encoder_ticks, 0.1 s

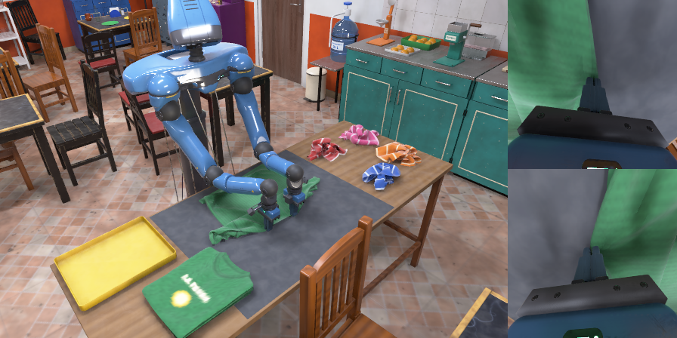R joints -13 37 71 1 -111 -77, 615 -91 815, -4 0 -100, -100 0 4, 4. L joints -16 37 71 0 -108 -74, 621 62 816, 1 0 -100, 100 0 1, 2. Torso joints 578. Base. Camera 1566 -929 1981, -65 52 -56, 65 76 -3
1902,2467,2861,2057,789,1173,4,1869,2472,2853,2050,824,1202,2,578,0,0,2048

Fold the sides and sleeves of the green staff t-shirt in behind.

1896,2441,2944,2038,799,1173,6,1866,2456,2916,2034,827,1200,0,577,0,0,2048
